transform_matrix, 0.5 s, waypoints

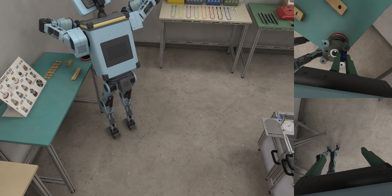R 329 -332 992, 0 1 -100, 0 -100 -1, 110. L 405 108 953, 0 0 -100, 97 -25 0, 16. Base. Camera -1572 639 2107, 61 -38 -70, -55 -84 -2
right matrix: 1.000 0.000 -0.004 0.329 0.000 -1.000 0.012 -0.332 -0.005 -0.012 -1.000 0.992; gripper: 0.110
left matrix: 0.252 0.968 0.001 0.405 0.968 -0.252 0.003 0.108 0.003 0.001 -1.000 0.953; gripper: 0.016
base: 0.000 0.000 0.000

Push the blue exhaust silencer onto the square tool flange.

right matrix: 1.000 0.000 -0.005 0.330 0.000 -1.000 0.012 -0.332 -0.005 -0.012 -1.000 0.992
left matrix: 0.252 0.968 0.000 0.405 0.968 -0.252 0.003 0.108 0.003 -0.001 -1.000 0.942; gripper: 0.000
